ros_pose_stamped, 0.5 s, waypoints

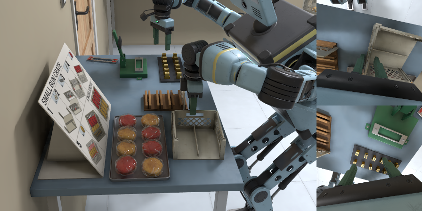R 459 -279 147, 0 0 -100, 36 -93 0, 75. L 467 174 86, 0 0 -100, 24 97 0, 28. Base. Camera 858 1221 756, -21 -83 -51, -97 24 1
right_pose: {position: {x: 0.4589, y: -0.2787, z: 0.1475}, orientation: {x: -0.983, y: -0.184, z: 0.000, w: 0.001}}
right_gripper: {position: 0.0750}
left_pose: {position: {x: 0.4668, y: 0.1743, z: 0.0865}, orientation: {x: 0.122, y: 0.993, z: 0.001, w: 0.000}}
left_gripper: {position: 0.0280}
base: {forward: 0.0000, left: 0.0000, turn_left: 0.000}

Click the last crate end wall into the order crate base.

right_pose: {position: {x: 0.4589, y: -0.2789, z: 0.1479}, orientation: {x: -0.983, y: -0.184, z: 0.000, w: 0.001}}
left_pose: {position: {x: 0.4587, y: 0.1074, z: 0.1234}, orientation: {x: 0.367, y: 0.930, z: 0.000, w: 0.001}}
base: {forward: 0.0000, left: 0.0002, turn_left: 0.000}
